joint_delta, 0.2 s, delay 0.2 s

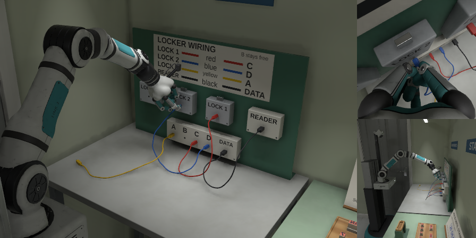R joints -12 38 78 138 -40 37, 818 51 198, 56 -32 -76, -83 -13 -55, 16, tips 0 20 122, -21 6 83, 11 8 142, -11 9 142, 11 14 100. Torso joints 613. Base. Camera -394 -711 788, 77 48 -41, 53 -85 1

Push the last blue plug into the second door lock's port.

R501503496499503499512t500507488i501500509m503506500r497505500l506496495 B500500500
